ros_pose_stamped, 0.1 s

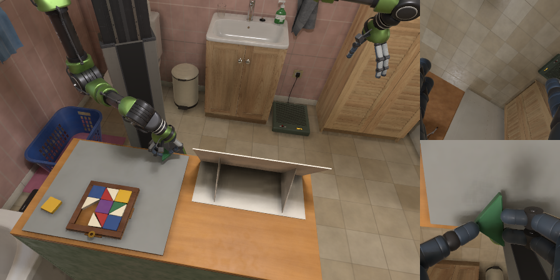R 441 21 52, -1 -2 -100, -31 -95 2, 22, tips 0 -20 129, 12 19 131, -12 20 131. L 546 753 388, 10 10 -99, -99 0 -10, 126, tips 0 75 145, 12 -74 147, -12 -74 147. Base. Camera 1108 -77 897, -60 26 -75, 36 93 3
right_pose: {position: {x: 0.4406, y: 0.0209, z: 0.0516}, orientation: {x: 0.988, y: -0.155, z: -0.002, w: 0.012}}
right_gripper: {position: 0.0221}
right_thumb: {thumb_x: 0.0000, thumb_y: -0.0197, thumb_z: 0.1291}
right_index: {index_x: 0.0115, index_y: 0.0193, index_z: 0.1310}
right_middle: {middle_x: -0.0115, middle_y: 0.0196, middle_z: 0.1306}
left_pose: {position: {x: 0.5457, y: 0.7526, z: 0.3878}, orientation: {x: -0.706, y: 0.704, z: 0.001, w: 0.073}}
left_gripper: {position: 0.1261}
left_thumb: {thumb_x: 0.0000, thumb_y: 0.0752, thumb_z: 0.1454}
left_index: {index_x: 0.0115, index_y: -0.0741, index_z: 0.1465}
left_middle: {middle_x: -0.0115, middle_y: -0.0741, middle_z: 0.1465}
base: {forward: 0.0000, left: 0.0000, turn_left: 0.000}

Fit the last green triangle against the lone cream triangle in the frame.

right_pose: {position: {x: 0.4418, y: 0.0173, z: 0.0530}, orientation: {x: 0.987, y: -0.161, z: -0.002, w: 0.013}}
right_gripper: {position: 0.0073}
right_thumb: {thumb_x: 0.0000, thumb_y: -0.0077, thumb_z: 0.1221}
right_index: {index_x: 0.0115, index_y: 0.0083, index_z: 0.1260}
right_middle: {middle_x: -0.0115, middle_y: 0.0106, middle_z: 0.1264}
left_pose: {position: {x: 0.5456, y: 0.7526, z: 0.3877}, orientation: {x: -0.706, y: 0.704, z: 0.001, w: 0.073}}
base: {forward: 0.0001, left: 0.0000, turn_left: 0.000}
